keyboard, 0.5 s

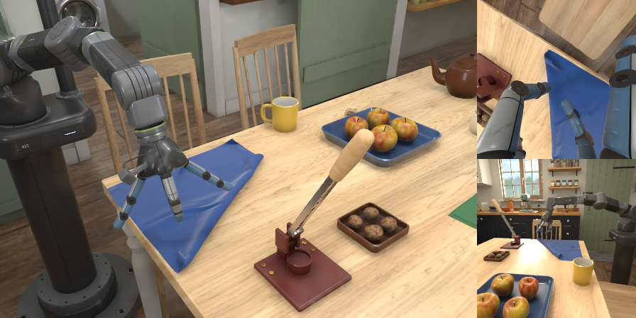R -143 516 672, 20 96 -21, -30 27 92, 30, tips 0 -23 146, 113 0 131, 0 23 147, -113 0 131. Camera 603, -2 51 86, 100 4 0

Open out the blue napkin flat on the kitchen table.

> a11 f3 w125 i6 q21 j9
